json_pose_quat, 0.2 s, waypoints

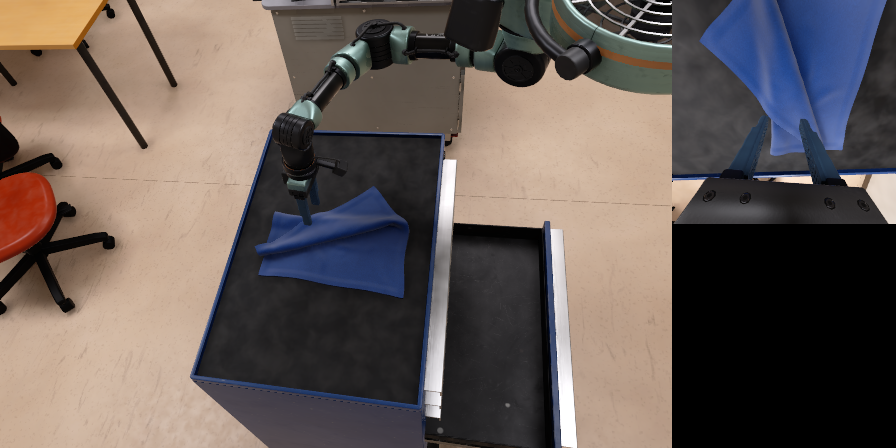R 510 -142 1034, 4 -2 -100, 78 62 2, 45. Camera 748 535 1971, -23 -53 -82, -81 57 -15
{"arm": {"position": [0.510, -0.142, 1.034], "rotation": [0.024, 0.434, 0.901, 0.001], "gripper": 0.045}}

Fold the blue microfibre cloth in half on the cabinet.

{"arm": {"position": [0.414, -0.135, 1.028], "rotation": [0.004, 0.419, 0.908, 0.000]}}
